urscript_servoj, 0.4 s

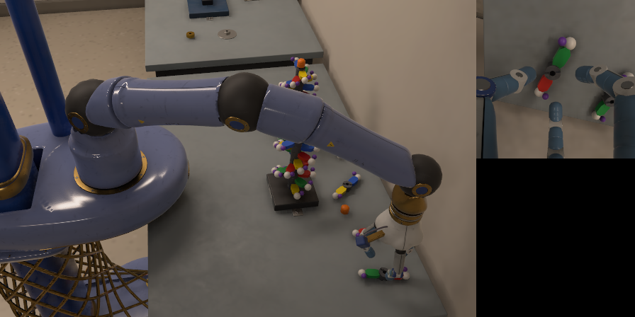R joints 34 65 20 55 -21 63 -93, 618 -268 835, 0 0 -100, 22 98 0, 52, tips 0 -34 146, 30 17 146, -29 17 146. Torso joints 536. Base. Camera 229 -787 1675, 11 72 -69, 99 -15 0
servoj([0.6008, 1.1432, 0.3482, 0.9558, -0.3607, 1.0947, -1.6279])
rq_move(162)
set_thumb([0.000, -0.034, 0.146])
set_index([0.030, 0.017, 0.146])
set_middle([-0.029, 0.017, 0.146])
set_torso([0.536])
set_base([0.000, 0.000, 0.0000])

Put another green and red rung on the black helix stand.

servoj([0.5946, 1.1985, 0.3371, 0.9468, -0.3695, 1.0437, -1.6248])
rq_move(161)
